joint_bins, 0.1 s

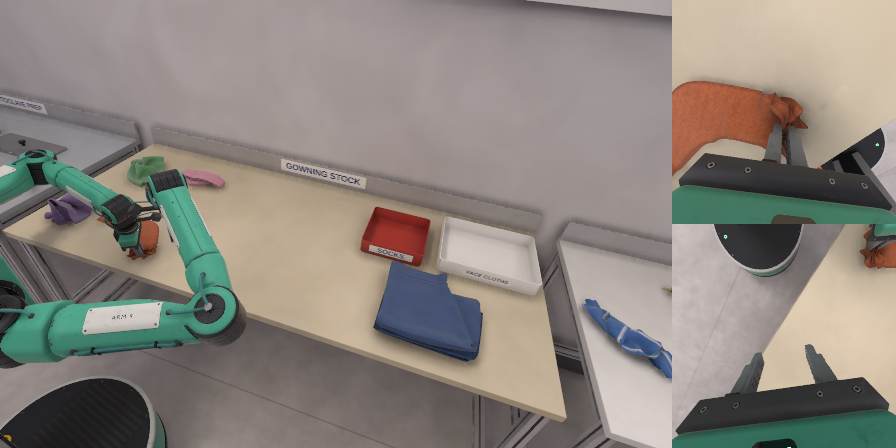R joints 99 59 -78 121 -76 104 -80, 468 -270 198, 1 1 -100, 59 81 1, 61. L joints 87 20 -94 111 -101 92 46, 491 20 16, 12 10 -99, -70 -70 -15, 8. Torso joints 530. Base. Camera 12 -966 901, 70 35 -62, 49 -87 7

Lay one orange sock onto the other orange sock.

128 128 128 128 128 128 128 141 127 131 132 126 135 126 124 17 128 128 128 128
